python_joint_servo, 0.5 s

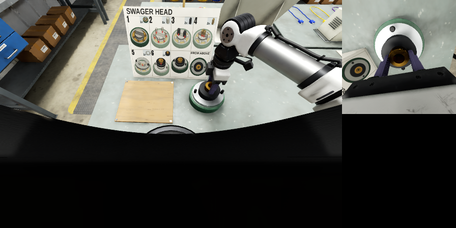R joints 94 107 -79 125 110 -89 -54, 572 -177 88, 0 0 -100, -100 6 0, 50. Torso joints 521. Base. Head 0 63. Camera 233 0 484, 45 0 -89, 0 -100 0
arm.servo_j([1.640, 1.869, -1.377, 2.183, 1.925, -1.551, -0.946])
arm.gripper.move(0.050)
torso.move(0.521)
base.move(0.000, 0.000, 0.000)
head.move(-0.001, 1.099)

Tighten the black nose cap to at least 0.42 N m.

arm.servo_j([1.647, 1.883, -1.388, 2.186, 1.930, -1.532, -0.799])
arm.gripper.move(0.040)
torso.move(0.522)
